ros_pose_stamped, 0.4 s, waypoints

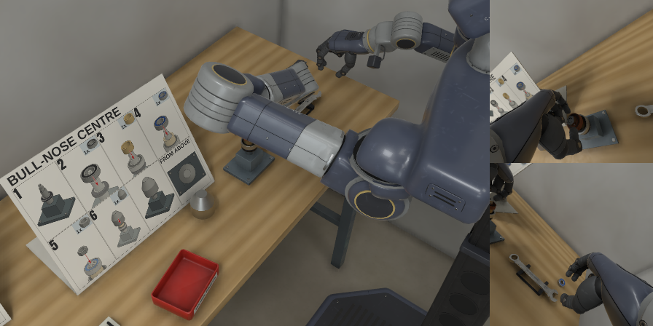R 429 -238 152, 28 -2 -96, 95 17 27, 33, tips 15 23 125, 24 71 126, 6 70 125, -10 40 66, -21 40 59. L 473 52 116, 0 0 -100, -97 -24 0, 17, tips 17 -25 107, 17 -70 108, 6 -43 71, -10 -40 61, -22 -40 55. Base. Camera -100 815 1077, 41 -53 -75, -79 -61 0
right_pose: {position: {x: 0.4288, y: -0.2385, z: 0.1521}, orientation: {x: 0.638, y: 0.757, z: 0.080, w: 0.114}}
right_gripper: {position: 0.0328}
right_thumb: {thumb_x: 0.0152, thumb_y: 0.0225, thumb_z: 0.1250}
right_index: {index_x: 0.0242, index_y: 0.0706, index_z: 0.1256}
right_middle: {middle_x: 0.0061, middle_y: 0.0700, middle_z: 0.1254}
right_ring: {ring_x: -0.0097, ring_y: 0.0400, ring_z: 0.0658}
right_little: {little_x: -0.0212, little_y: 0.0396, little_z: 0.0591}
left_pose: {position: {x: 0.4733, y: 0.0519, z: 0.1161}, orientation: {x: -0.788, y: 0.616, z: 0.003, w: 0.001}}
left_gripper: {position: 0.0168}
left_thumb: {thumb_x: 0.0169, thumb_y: -0.0248, thumb_z: 0.1066}
left_index: {index_x: 0.0170, index_y: -0.0701, index_z: 0.1079}
left_middle: {middle_x: 0.0061, middle_y: -0.0430, middle_z: 0.0707}
left_ring: {ring_x: -0.0101, ring_y: -0.0404, ring_z: 0.0613}
left_little: {little_x: -0.0215, little_y: -0.0399, little_z: 0.0552}
base: {forward: 0.0000, left: 0.0000, turn_left: 0.000}

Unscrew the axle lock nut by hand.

right_pose: {position: {x: 0.4285, y: -0.2382, z: 0.1522}, orientation: {x: 0.638, y: 0.757, z: 0.080, w: 0.115}}
right_gripper: {position: 0.0332}
right_thumb: {thumb_x: 0.0154, thumb_y: 0.0226, thumb_z: 0.1250}
right_middle: {middle_x: 0.0061, middle_y: 0.0697, middle_z: 0.1254}
right_ring: {ring_x: -0.0098, ring_y: 0.0399, ring_z: 0.0658}
right_little: {little_x: -0.0218, little_y: 0.0397, little_z: 0.0591}
left_pose: {position: {x: 0.4741, y: 0.0523, z: 0.1159}, orientation: {x: -0.537, y: 0.843, z: 0.002, w: -0.001}}
left_gripper: {position: 0.0154}
left_thumb: {thumb_x: 0.0167, thumb_y: -0.0249, thumb_z: 0.1070}
left_index: {index_x: 0.0170, index_y: -0.0692, index_z: 0.1081}
left_middle: {middle_x: 0.0061, middle_y: -0.0435, middle_z: 0.0738}
left_ring: {ring_x: -0.0101, ring_y: -0.0406, ring_z: 0.0656}
left_little: {little_x: -0.0213, little_y: -0.0393, little_z: 0.0596}
base: {forward: -0.0001, left: 0.0001, turn_left: 0.000}
